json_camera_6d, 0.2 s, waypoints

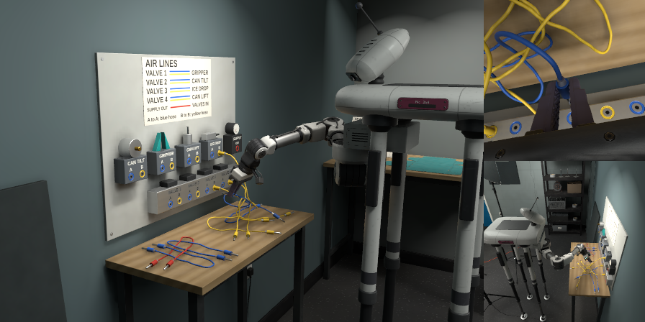R -40 130 1927, -44 79 43, -51 17 -84, 14. Base. Camera 1491, 0 -98 -19
{"arm": {"position": [-0.040, 0.130, 1.927], "rotation": [0.738, 0.590, -0.328, -0.513, 0.174, -0.840], "gripper": 0.014}, "base": [0.000, 0.000, 0.000]}

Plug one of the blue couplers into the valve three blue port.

{"arm": {"position": [-0.069, 0.130, 1.948], "rotation": [0.738, 0.593, -0.323, -0.509, 0.175, -0.843], "gripper": 0.000}, "base": [0.000, 0.000, 0.000]}
